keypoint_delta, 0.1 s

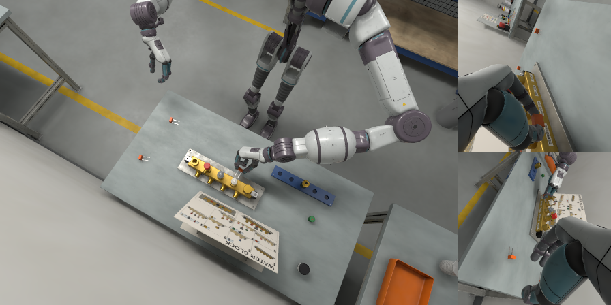R -318 1015 702, -35 86 -36, 72 0 -70, 48, tips 22 24 153, 30 92 155, 6 92 154. L 77 1131 274, -31 84 -45, 88 7 -46, 7, tips 21 -39 152, 24 -76 155, 9 -55 79. Camera 1219, 2 95 30, 100 -2 0

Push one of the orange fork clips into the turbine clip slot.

R500500500t500500500i500500500 L499500499494500503506500497t504472490i505527489m500500501
